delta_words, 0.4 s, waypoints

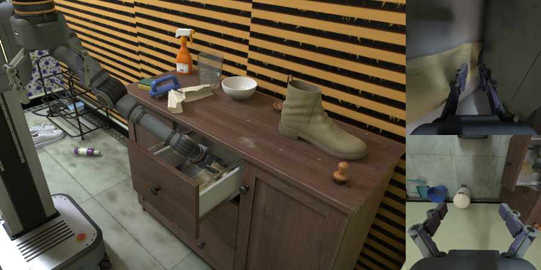R -283 257 567, 0 100 0, 71 0 71, 106. L 62 781 1015, 54 72 44, 49 -69 53, 26. Camera 813, 0 53 85, 100 0 0

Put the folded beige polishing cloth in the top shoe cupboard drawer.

R right 0 L left 14 up 34 near 14 tipnear 1 tipleft 2
